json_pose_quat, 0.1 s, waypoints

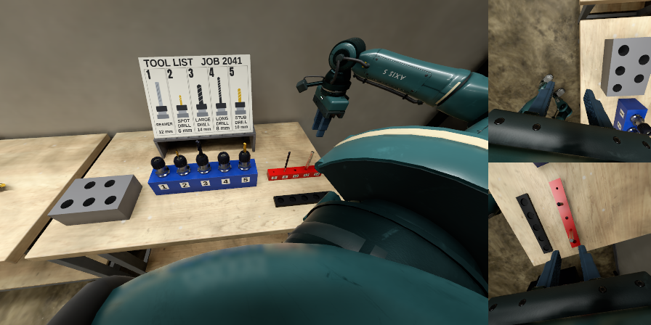R 278 -526 1031, 0 0 -100, 78 -63 0, 30. L 493 266 1053, 0 0 -100, 64 -77 0, 50. Base. Head -40 46. Camera 91 -52 1336, 53 -45 -72, -64 -76 0
{"right": {"position": [0.278, -0.526, 1.031], "rotation": [0.000, -0.902, -0.431, 0.001], "gripper": 0.030}, "left": {"position": [0.493, 0.266, 1.053], "rotation": [0.001, -0.940, -0.342, -0.001], "gripper": 0.050}, "base": [0.000, 0.000, 0.000], "head": [-0.700, 0.798]}

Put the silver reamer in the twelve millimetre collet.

{"right": {"position": [0.271, -0.539, 0.950], "rotation": [0.000, -0.883, -0.469, 0.000]}, "left": {"position": [0.493, 0.266, 1.051], "rotation": [0.000, -0.938, -0.345, -0.001]}, "head": [-0.686, 0.799]}
